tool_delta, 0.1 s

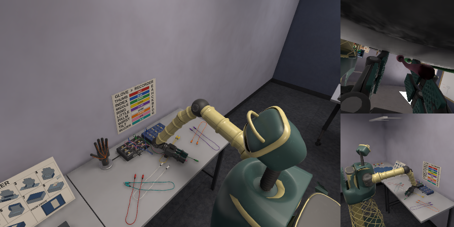R 133 1123 1022, 88 29 -37, 39 0 92, 42. Base. Camera 1152, 2 58 82, 100 -3 0

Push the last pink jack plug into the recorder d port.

R502500501500500500501 B500500500
